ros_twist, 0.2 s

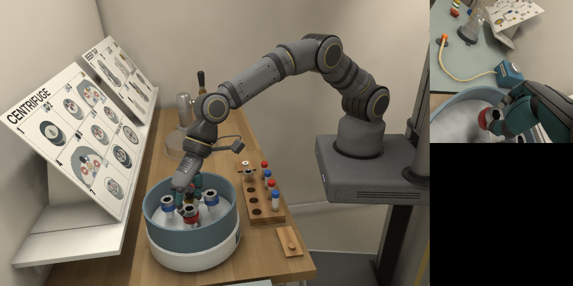R 507 410 137, 1 0 -100, 54 84 1, 14, tips 13 21 105, 13 58 105, 6 38 53. Base. Camera 339 905 563, 17 -87 -47, -99 -15 -9

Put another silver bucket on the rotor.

twist: {linear: {x: 0.001, y: 0.000, z: -0.024}, angular: {x: 0.00, y: 0.00, z: 0.00}}
gripper: {position: 0.000}
thumb: {thumb_x: 0.000, thumb_y: 0.000, thumb_z: 0.000}
index: {index_x: 0.000, index_y: 0.000, index_z: 0.000}
middle: {middle_x: 0.000, middle_y: 0.000, middle_z: 0.000}
cmd_vel: {linear: {x: 0.000, y: 0.000}, angular: {z: 0.00}}
